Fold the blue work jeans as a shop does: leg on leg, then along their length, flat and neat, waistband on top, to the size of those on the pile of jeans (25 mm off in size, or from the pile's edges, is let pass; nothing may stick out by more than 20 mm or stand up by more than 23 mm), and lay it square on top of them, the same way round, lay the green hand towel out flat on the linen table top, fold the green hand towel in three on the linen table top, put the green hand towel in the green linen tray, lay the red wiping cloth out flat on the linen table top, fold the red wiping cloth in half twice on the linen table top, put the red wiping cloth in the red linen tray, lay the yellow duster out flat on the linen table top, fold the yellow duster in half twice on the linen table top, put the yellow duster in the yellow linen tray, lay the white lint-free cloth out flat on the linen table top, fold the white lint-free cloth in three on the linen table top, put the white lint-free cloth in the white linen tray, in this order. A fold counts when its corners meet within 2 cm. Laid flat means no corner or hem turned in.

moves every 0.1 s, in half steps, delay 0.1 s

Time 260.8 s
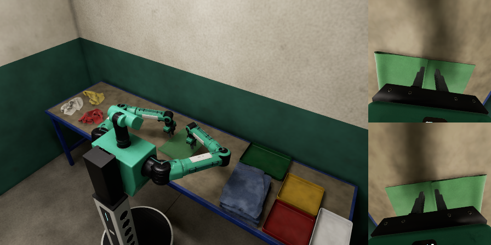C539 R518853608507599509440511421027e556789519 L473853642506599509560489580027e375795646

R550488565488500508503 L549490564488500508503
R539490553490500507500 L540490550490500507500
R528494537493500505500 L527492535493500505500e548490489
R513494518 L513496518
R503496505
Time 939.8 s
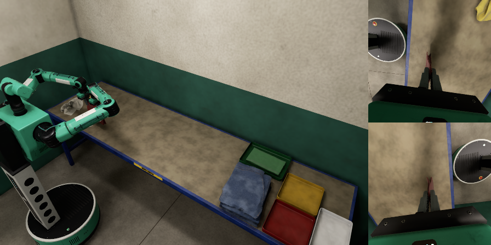C539 R325811672503600504443505418006e374748592 L294811692503600505556494582006e201752710

hold
hold
hold
hold
hold
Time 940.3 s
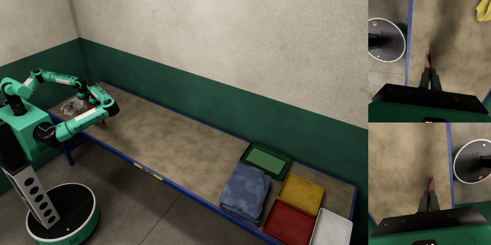C539 R325811672503600504443505418006e374748592 L294811692503600505556494582006e201752710

hold
hold
hold
hold
hold
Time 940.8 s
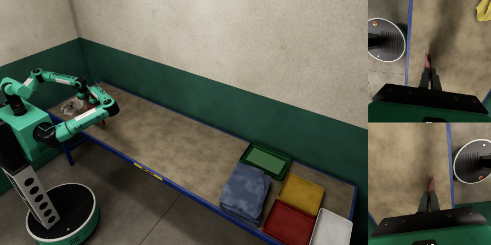C539 R325811672503600504443505418006e374748592 L294811692503600505556494582006e201752710

R499496498 L499496498
R497488495498500501500e497492502 L497488495498500501500
R496480491 L494480492
R495470489498500501500 L492470488498500501500
R493464486497500502500 L493464486497500502500
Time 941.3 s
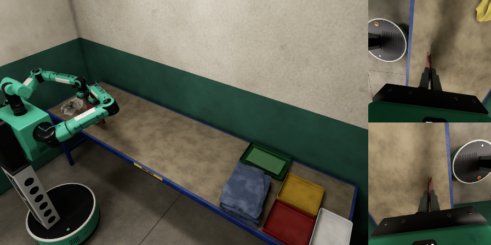C539 R324808671502600503443504418006e374746592 L293808692502600504556496582006e201751710

R493462486 L493462486
R493462486498500501500 L493462486497500502500
R493462486497500502500 L492462484e499480496
R493462486 L493462486497500502500e501478494
R494468487497500502500 L493468490
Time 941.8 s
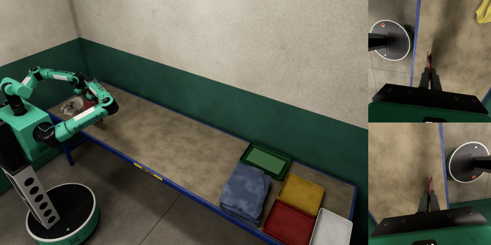C539 R323799668501600501443501418006e374742590 L292799688501600501556498583006e201747709

R496476491 L496476491
hold
R499496498 L498496497
hold
hold
